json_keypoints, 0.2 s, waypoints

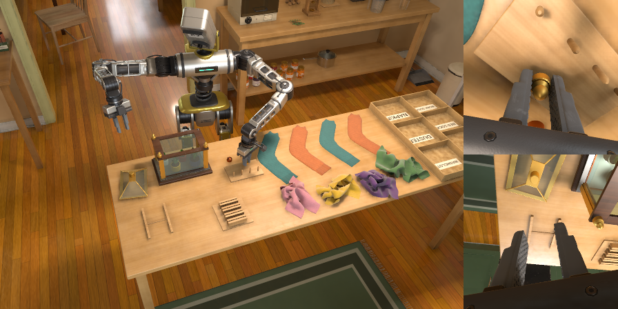R 444 -427 319, 27 9 -96, -50 87 -6, 30. L 479 144 44, 0 0 -100, 63 -78 0, 19. Base. Camera 1832 -247 1449, -70 16 -69, 20 98 3
{"right": {"points": [411.5, -438.0, 433.4, 456.8, -448.9, 320.1, 432.2, -406.0, 317.0]}, "left": {"points": [479.6, 143.7, 163.9, 491.8, 128.6, 43.9, 467.1, 159.1, 44.0]}, "base": [0.0, 0.0, 0.000]}

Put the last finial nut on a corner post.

{"right": {"points": [411.3, -438.1, 433.4, 456.6, -449.0, 320.1, 432.0, -406.1, 317.0]}, "left": {"points": [466.7, 123.0, 211.9, 472.7, 115.5, 91.9, 460.1, 131.1, 92.0]}}
